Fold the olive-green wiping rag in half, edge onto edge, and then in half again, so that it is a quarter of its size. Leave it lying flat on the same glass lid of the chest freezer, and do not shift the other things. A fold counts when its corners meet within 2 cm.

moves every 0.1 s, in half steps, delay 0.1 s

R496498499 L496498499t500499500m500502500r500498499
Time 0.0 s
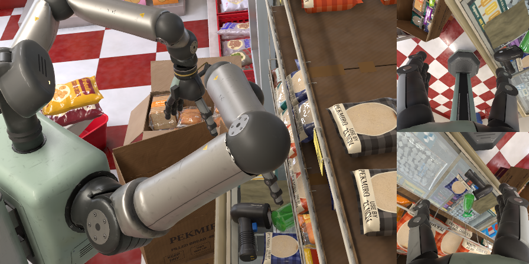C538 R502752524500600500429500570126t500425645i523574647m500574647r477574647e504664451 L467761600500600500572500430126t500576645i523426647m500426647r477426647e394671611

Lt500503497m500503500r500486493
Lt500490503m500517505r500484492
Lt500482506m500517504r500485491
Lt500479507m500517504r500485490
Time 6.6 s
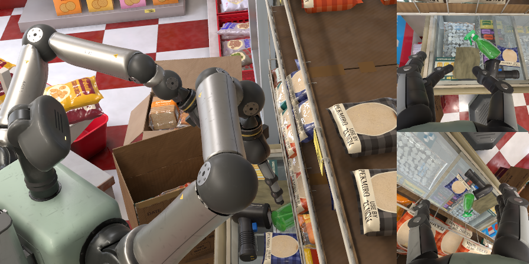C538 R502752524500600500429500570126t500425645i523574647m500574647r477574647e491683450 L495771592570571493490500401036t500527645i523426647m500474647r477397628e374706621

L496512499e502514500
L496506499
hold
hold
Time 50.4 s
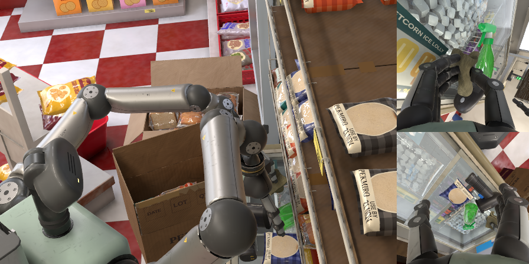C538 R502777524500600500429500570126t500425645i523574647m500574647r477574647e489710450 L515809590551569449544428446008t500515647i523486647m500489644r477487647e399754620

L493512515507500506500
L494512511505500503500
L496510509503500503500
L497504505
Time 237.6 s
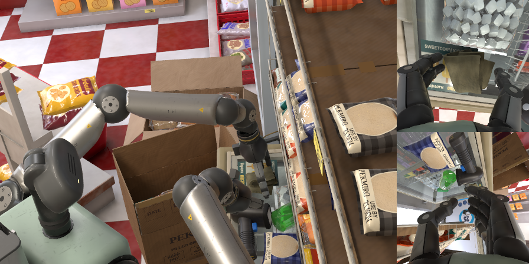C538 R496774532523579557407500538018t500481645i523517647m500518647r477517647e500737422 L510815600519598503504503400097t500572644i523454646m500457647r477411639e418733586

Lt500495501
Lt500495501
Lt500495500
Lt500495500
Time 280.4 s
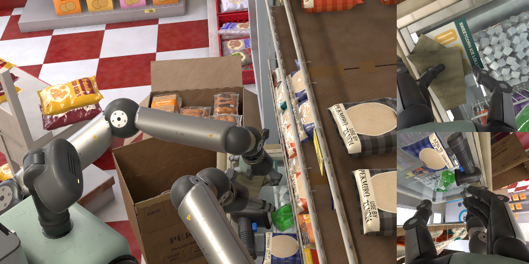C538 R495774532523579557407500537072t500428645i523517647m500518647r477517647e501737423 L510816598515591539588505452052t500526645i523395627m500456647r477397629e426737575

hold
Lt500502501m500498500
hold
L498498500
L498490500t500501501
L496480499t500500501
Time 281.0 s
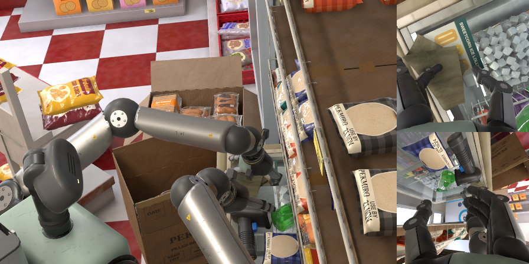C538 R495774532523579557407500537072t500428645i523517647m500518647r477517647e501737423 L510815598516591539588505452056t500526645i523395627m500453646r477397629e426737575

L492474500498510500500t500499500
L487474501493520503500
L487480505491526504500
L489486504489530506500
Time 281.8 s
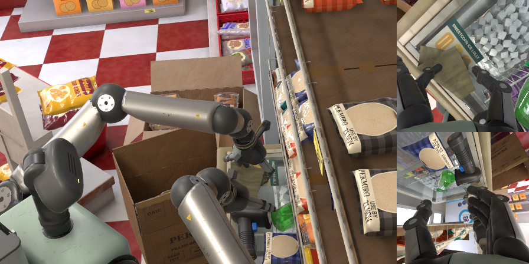C538 R495774532523579557407500537072t500428645i523517647m500518647r477517647e501737423 L508809598520595526571504430057t500527645i523395627m500452647r477397629e418730583

L487494505492532507500
L489496506494532509500
L489498506494532509500
L489500504496532509500
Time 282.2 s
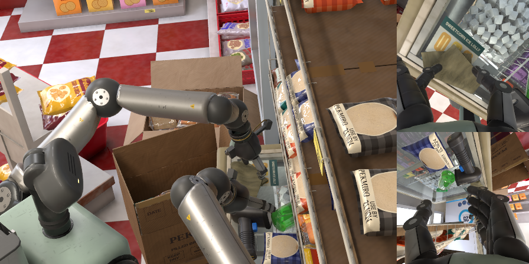C538 R495774532523579557407500537072t500428645i523517647m500518647r477517647e501737423 L505808599519597513549502413057t500527645i523395627m500452647r477397629e415729586

L487500503496532509500
L487500503495532511500
L489498506496532509500
L489500504496530509500
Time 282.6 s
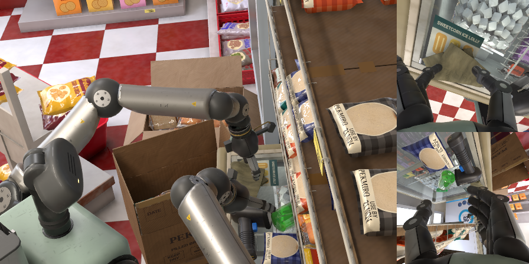C538 R495774532523579557407500537072t500428645i523517647m500518647r477517647e501737423 L503808600514599506526502404057t500527645i523395627m500452647r477397629e415729586

L491500502497520505500
hold
L496498501
hold
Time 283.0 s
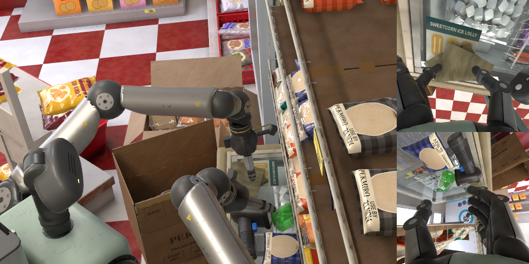C538 R495774532523579557407500537072t500428645i523517647m500518647r477517647e501737423 L502809600510599502511501401057t500527645i523395627m500452647r477397629e416729584

Lt500508500m500493500
Lt500512501m500494500
Lt500512501m500494500
Lt500512501m500495500
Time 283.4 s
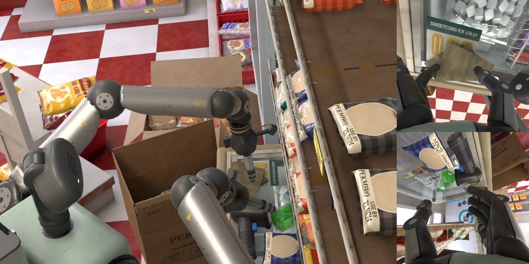C538 R495774532523579557407500537072t500428645i523517647m500518647r477517647e501737423 L502809600510599502511501401068t500533646i523395627m500447647r477397629e416729584

Lt500510500
Lt500509499m500496500
Lt500508498m500497500
Lt500506498m500497500
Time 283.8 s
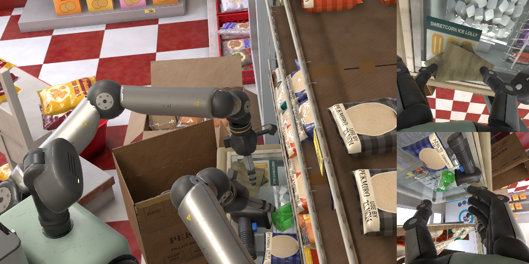C538 R495774532523579557407500537072t500428645i523517647m500518647r477517647e501737423 L502809600510599502511501401083t500544646i523395627m500443647r477397629e416729584

Lt500504499m500497500
Lm500497500
Lm500497500
hold
Lm500497500
L496500499500498500500
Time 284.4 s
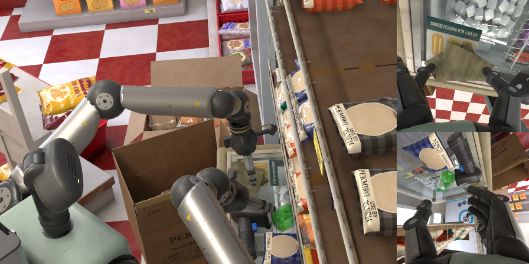C538 R495774532523579557407500537072t500428645i523517647m500518647r477517647e501737423 L502809600510599502511501401092t500548645i523395627m500439647r477397629e416729584

L494510499500494500500m500497500
L490520498502490500500m500497500
L490524498502492500500
L494522499m500497500
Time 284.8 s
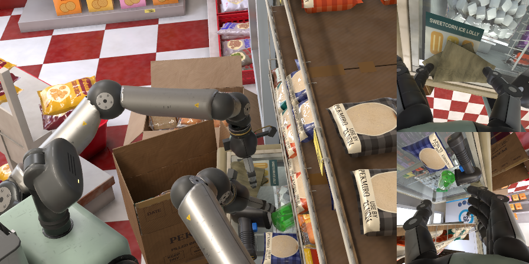C538 R495774532523579557407500537072t500428645i523517647m500518647r477517647e501737423 L501810600510599502514501401095t500549645i523395627m500436647r477397629e416729585

L496518499500498500500t500499500m500497500
L496514499
Lm500498500
hold
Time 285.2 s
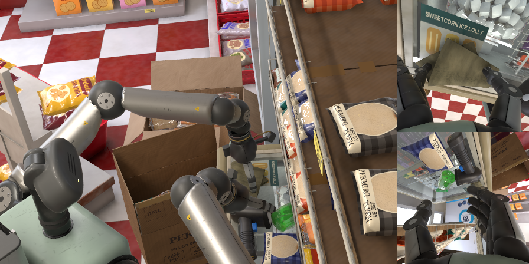C538 R495774532523579557407500537072t500428645i523517647m500518647r477517647e501737423 L501815600510599503518502402099t500548645i523395627m500432647r477397629e416731587

Lt500499500
hold
Lt500507500
Lt500496502
hold
Lt500496503
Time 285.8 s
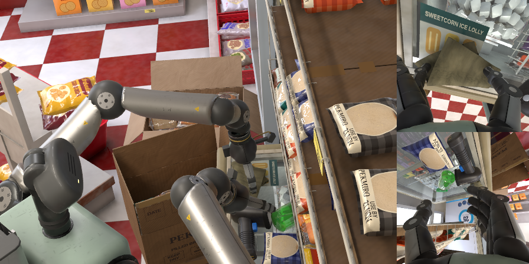C538 R495774532523579557407500537072t500428645i523517647m500518647r477517647e501737423 L501816600510599503518501402101t500550645i523395627m500431647r477397629e416731587

Lt500498502
L498502502t500500502
Lt500502501
hold
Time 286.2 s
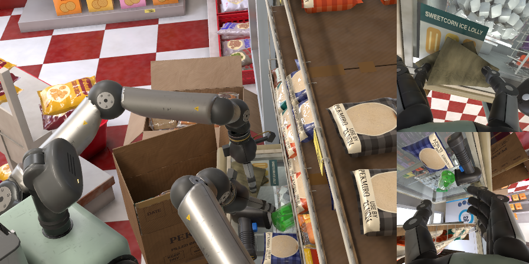C538 R495774532523579557407500537072t500428645i523517647m500518647r477517647e501737423 L501815600510599503518501402099t500547647i523395627m500431647r477397629e416731587

Lt500503501
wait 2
L498502500498500500500t500504501
L498502500494500499500t500504500
Lt500504500
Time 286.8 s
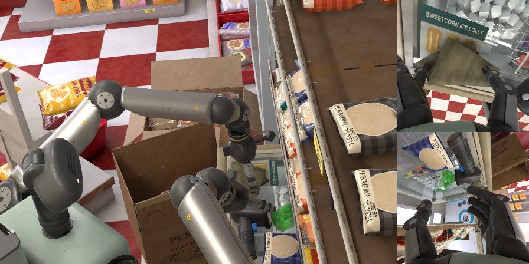C538 R495774532523579557407500537072t500428645i523517647m500518647r477517647e501737423 L501815600510599502518500402100t500549648i523395627m500431647r477397629e416731588

Lt500504500
L497500497
Lt500503500
Lt500503500
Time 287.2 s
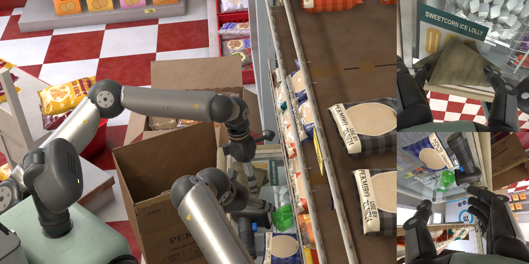C538 R495774532523579557407500537072t500428645i523517647m500518647r477517647e501737423 L501815600511599500518498402104t500552648i523395627m500431647r477397629e415731589

Lt500503500
Lt500503500
Lt500503500
Lt500503500
L498500500498500500500t500503500
Lt500503500
Lt500503500
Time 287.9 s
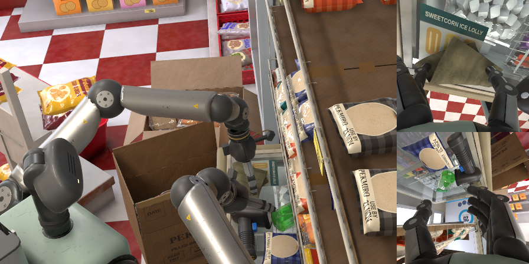C538 R495774532523579557407500537072t500428645i523517647m500518647r477517647e501737423 L501815600511599499518497402107t500555648i523395627m500431647r477397629e415731589

Lt500503500
Lt500503500
Lt500503500
Lt500503500
Lt500504500
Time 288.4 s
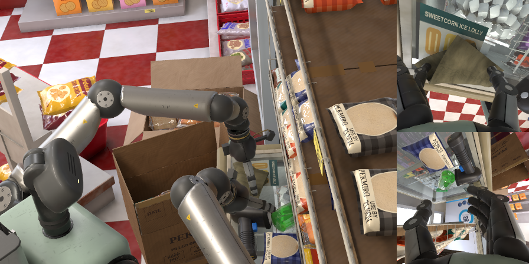C538 R495774532523579557407500537072t500428645i523517647m500518647r477517647e501737423 L501815600511599499518497402110t500559648i523395627m500431647r477397629e415731589

L496498499
Lt500504500
Lt500504499
Lt500505499
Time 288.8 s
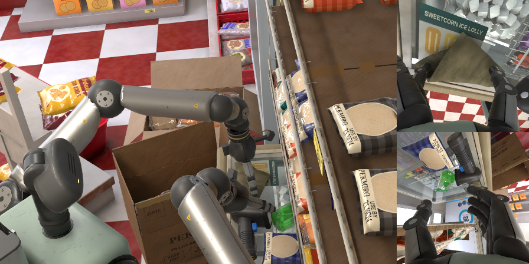C538 R495774532523579557407500537072t500428645i523517647m500518647r477517647e501737423 L501815600511599499518497402115t500563648i523395627m500430647r477397629e415731589

Lt500505499
L498498500
L498494500t500504499
L498488500t500504499
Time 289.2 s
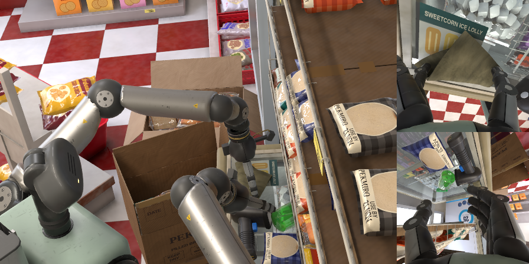C538 R495774532523579557407500537072t500428645i523517647m500518647r477517647e501737423 L501815600511599499518497402119t500567648i523395627m500430647r477397629e415731589

L498478500t500504499
L498474502t500504499
L496480501t500504499
Lt500503499
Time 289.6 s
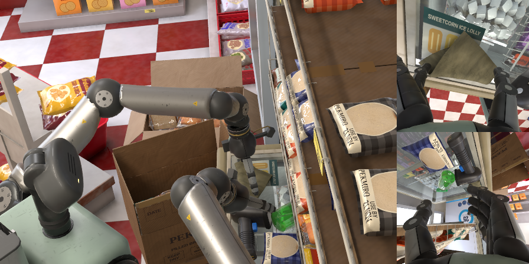C538 R495774532523579557407500537072t500428645i523517647m500518647r477517647e501737423 L501812600511599499518497402124t500572646i523395627m500430647r477397629e415730588

hold
Lt500501499
L498498500t500502498m500501500
Lt500505497m500508502
Lt500490504
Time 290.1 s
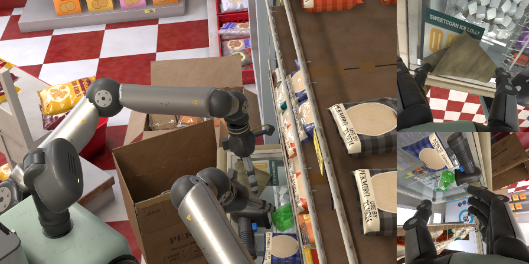C538 R495774532523579557407500537072t500428645i523517647m500518647r477517647e501737423 L501810600511599499518497402126t500575645i523395627m500431647r477397629e415729587

Lt500488505m500508502
Lm500508502
Lt500490503m500508501
Lm500509502
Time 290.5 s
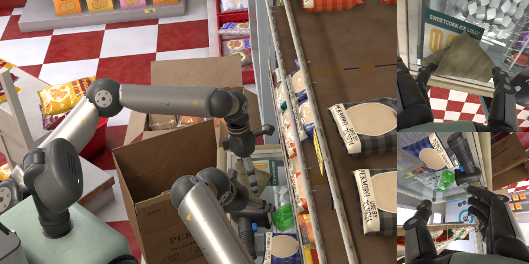C538 R495774532523579557407500537072t500428645i523517647m500518647r477517647e501737423 L501810600511599499518497402111t500567648i523395627m500439649r477397629e415729587

Lt500495501m500509501
Lt500495501m500509501
Lt500495501m500509501
Lt500495501m500509501
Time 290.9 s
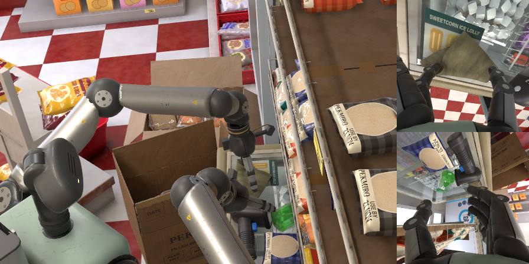C538 R495774532523579557407500537072t500428645i523517647m500518647r477517647e501737423 L501810600511599499518497402096t500562650i523395627m500448650r477397629e415729587

Lm500509500
Lt500496500m500507500
Lm500505500
Lt500497500m500504500
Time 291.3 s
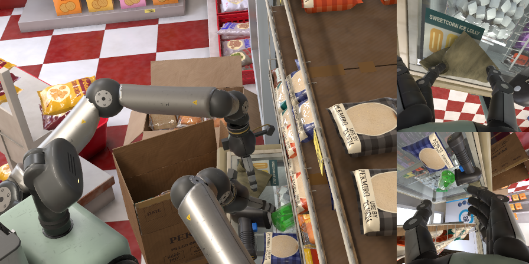C538 R495774532523579557407500537072t500428645i523517647m500518647r477517647e501737423 L501810600511599499518497402081t500557651i523395627m500458651r477397629e415729587

Lt500496500m500503499
Lt500495500
Lt500495500m500502499
L499498496498508498500t500495500m500503499
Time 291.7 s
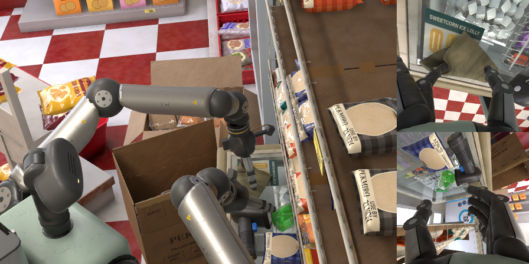C538 R495774532523579557407500537072t500428645i523517647m500518647r477517647e501737423 L501810600511599499518497402072t500553650i523395627m500463650r477397629e415729587

L504498491499522494500t500495499m500503499
L507498487500532492500t500495499m500503499
L507498485500534490500t500495499m500503499
L507498485500534490500t500494499m500503499
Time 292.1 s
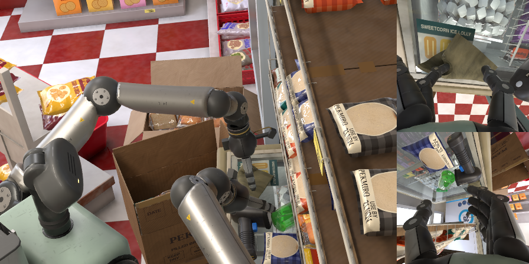C538 R495774532523579557407500537072t500428645i523517647m500518647r477517647e501737423 L502810598515599497500497400062t500546650i523395627m500466649r477397629e414729588

L507498485500534490500t500494499m500503499
L507498485500536492500t500494499m500503499
L507498485500536492500t500494499
L507498485500534490500t500494499m500502499
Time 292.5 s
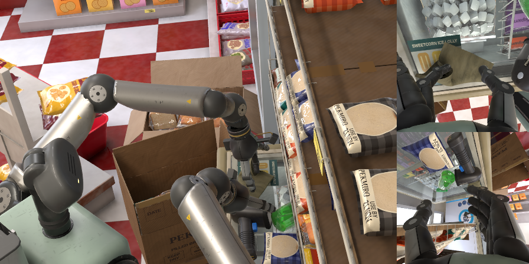C538 R495774532523579557407500537072t500428645i523517647m500518647r477517647e501737423 L505810595520598493474498404053t500540649i523395627m500470648r477397629e411727590

L507498485500534490500t500494499m500502499
L506498489500526492500t500495498
L501498494501512496500t500496498
Lt500496498
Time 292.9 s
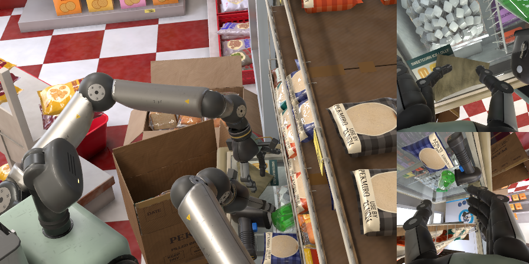C538 R495774532523579557407500537072t500428645i523517647m500518647r477517647e501737423 L507810592523597489454501411045t500534647i523395627m500472647r477397629e410727591

Lt500496498
hold
L500504500500506500500
L504512501500514498500
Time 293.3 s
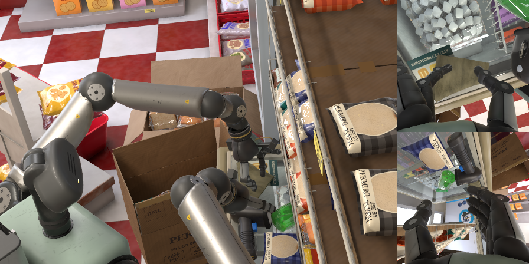C538 R495774532523579557407500537072t500428645i523517647m500518647r477517647e501737423 L507810592523597489453501412041t500530645i523395627m500472647r477397629e410727591

L504518501500514498500
L500518502
L498514500
L498512500
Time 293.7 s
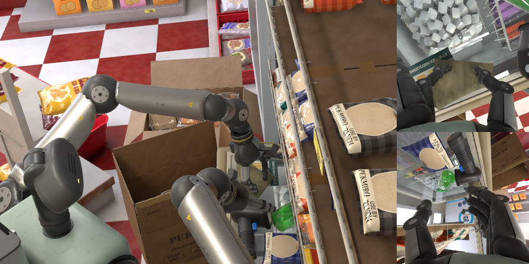C538 R495774532523579557407500537072t500428645i523517647m500518647r477517647e501737423 L508814592523596487446502416040t500530645i523395627m500472647r477397629e412729591

L498508500
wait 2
Lt500496502m500503501
Lm500507499
Lt500495502
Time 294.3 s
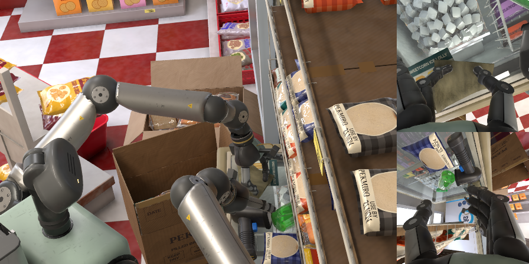C538 R495774532523579557407500537072t500428645i523517647m500518647r477517647e501737423 L508815592523596488447502415039t500530645i523395627m500473646r477397629e412729592

L496504499t500493500m500508498
Lt500492500m500506499
Lt500492499m500506499
Lt500492499m500505499
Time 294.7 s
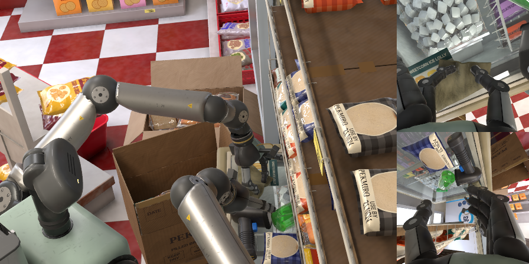C538 R495774532523579557407500537072t500428645i523517647m500518647r477517647e501737423 L508815592523596487446502416027t500525647i523395627m500480645r477397629e412730592

Lt500492499m500505499
Lt500492499m500505499
Lt500492499m500505499
Lm500505499
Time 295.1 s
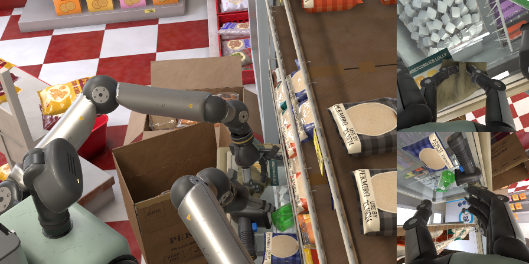C538 R495774532523579557407500537072t500428645i523517647m500518647r477517647e501737423 L508815592523596487446502416012t500515645i523395627m500486644r477397629e412730592

Lm500505499
hold
L496500501m500506499
L494490501497496495500
L493478503494494489500
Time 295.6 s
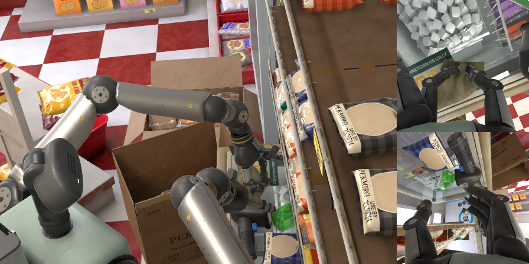C538 R495774532523579557407500537072t500428645i523517647m500518647r477517647e501737423 L508815592524596487447502415007t500512645i523395627m500487644r477397629e412729592

L490468506491490486500m500507498
L488466508491484486500
L490468510491476484500
L490470510489472483500m500507497
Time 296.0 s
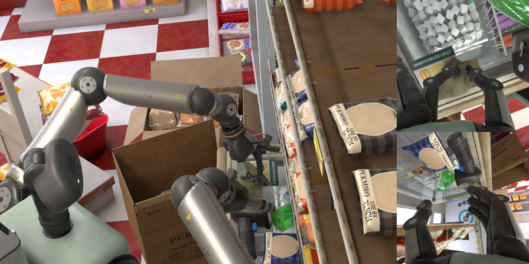C538 R495774532523579557407500537072t500428645i523517647m500518647r477517647e501737423 L506809593535592484456502410006t500512646i523395627m500489645r477397629e404727599

L490474510489472483500
L490478510493474486500
L495484505496484491500
hold
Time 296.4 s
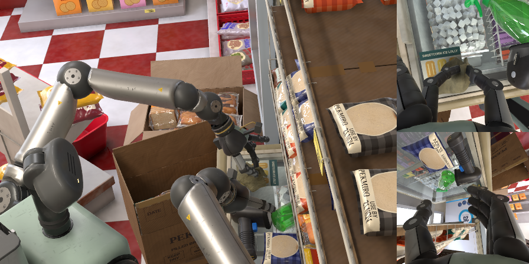C538 R495774532523579557407500537072t500428645i523517647m500518647r477517647e501737423 L505804596548587487475500403006t500512646i523395627m500489645r477397629e394726606

L498500500
hold
hold
hold
hold
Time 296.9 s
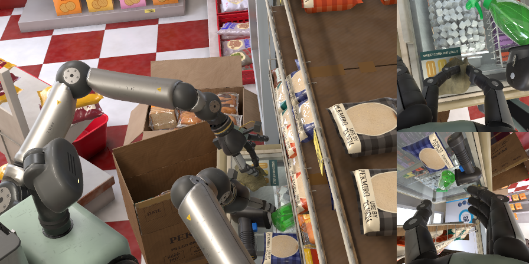C538 R495774532523579557407500537072t500428645i523517647m500518647r477517647e501737423 L505804596549586487475499403006t500512646i523395627m500489645r477397629e393726607

L491496502500486500500
L487496503500472498500
L483494502501468496500
L484494500501468496500
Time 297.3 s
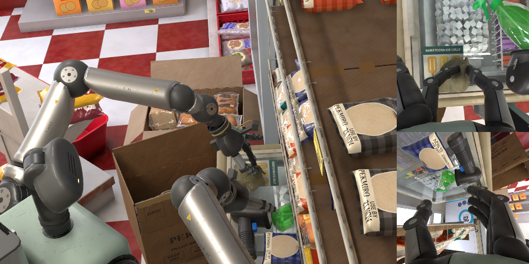C538 R495774532523579557407500537072t500428645i523517647m500518647r477517647e501737423 L504803596551586493488499401005t500512646i523395627m500489645r477397629e392725607

L487494501500468498500
L487496503500468498500
L487498505500468498500
L489496506500468498500
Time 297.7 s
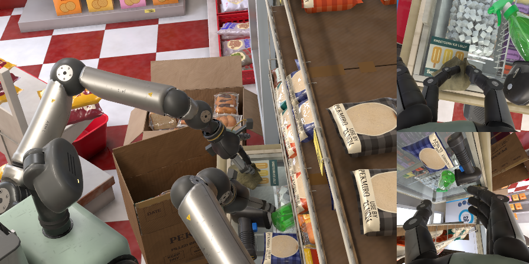C538 R495774532523579557407500537072t500428645i523517647m500518647r477517647e501737423 L501803597552585506512499401005t500512646i523395627m500489644r477397629e391723606

L491496504500468500500
L491498504502468500500
L490498506502468500500
L490498506500468500500
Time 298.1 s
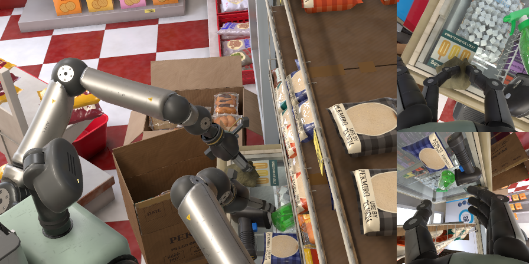C538 R495774532523579557407500537072t500428645i523517647m500518647r477517647e501737423 L499802599550585519536500407005t500512646i523395627m500490644r477397629e393722603

L490498506500468500500
L492498507500470500500
L495498505500480500500
Lm500507497
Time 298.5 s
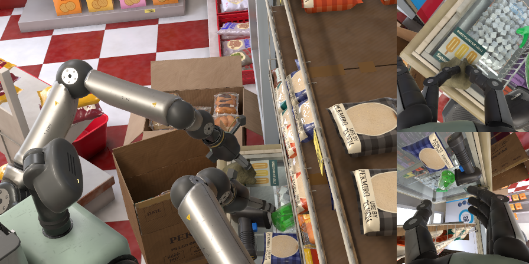C538 R495774532523579557407500537072t500428645i523517647m500518647r477517647e501737423 L498802600544585529556499417005t500512646i523395627m500490644r477397629e396721599

hold
hold
hold
L498490500503504497500
L498480500504510493500
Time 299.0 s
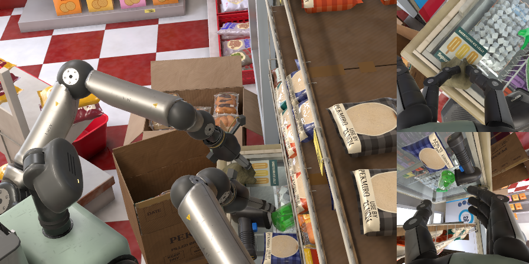C538 R495774532523579557407500537072t500428645i523517647m500518647r477517647e501737423 L498802600544585530557499418005t500512646i523395627m500490644r477397629e397721598

L498472502504514491500
L499468504506516489500
L501466504507516487500
L502466502505518487500
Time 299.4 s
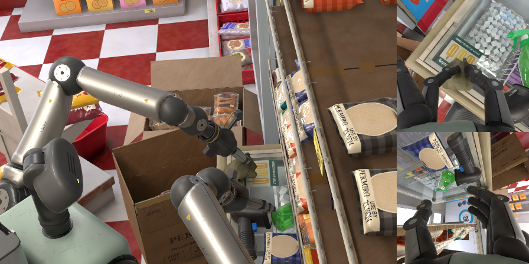C538 R495774532523579557407500537072t500428645i523517647m500518647r477517647e501737423 L498796601553580528548500412005t500512646i523395627m500490644r477397629e392719600

L499470504505514489500
L497476503504510491500
L498486500503506495500
L498494500
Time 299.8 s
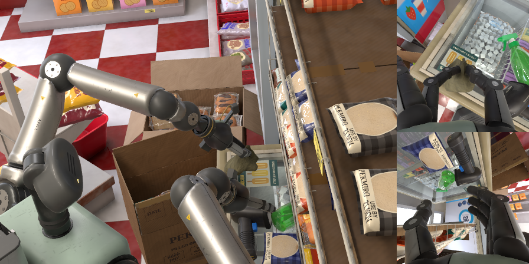C538 R495774532523579557407500537072t500428645i523517647m500518647r477517647e501737423 L499791601561575526539499408004t500512646i523395627m500490644r477397629e386718604

hold
hold
hold
hold
Lm500502499
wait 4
L505504495496500501500
L512510490491500502500
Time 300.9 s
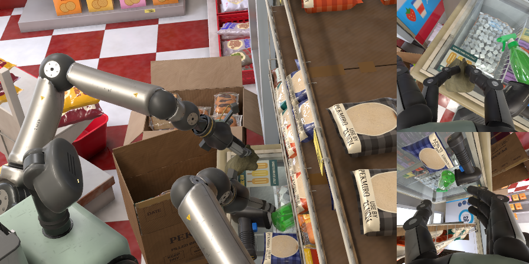C538 R495774532523579557407500537072t500428645i523517647m500518647r477517647e501737423 L499791601561575526539500408005t500512646i523395627m500489644r477397629e385718604

L519514488489500506500
L521516486485500505500
L522520484485500505500
L522520482484498507500
